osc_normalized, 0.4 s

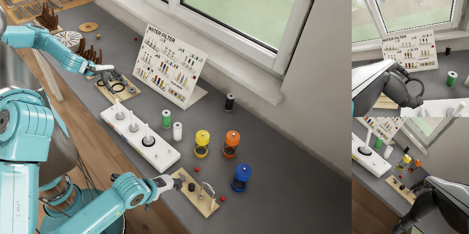R 273 -435 155, 0 0 -100, 100 0 0, 96, tips 15 -12 123, 21 106 124, 4 106 125. L 427 86 201, 21 -45 -87, -91 -42 0, 37, tips 15 -10 125, 15 -80 125, 6 -45 64. Base. Camera 60 -762 948, 44 53 -73, 77 -64 0

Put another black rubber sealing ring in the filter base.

[0.000, 0.000, 0.000, 0.000, 0.000, 0.000, -1.00, 0.000, 0.000, 0.000, 0.000, 0.000, 0.000, 0.000, 0.000, 0.000, -0.081, -0.477, -0.025, -0.003, -0.001, 0.120, 0.54, 0.000, 0.000, 0.000, 0.000, 0.000, 0.000, 0.000, 0.000, 0.000, 0.000, 0.000, 0.000]
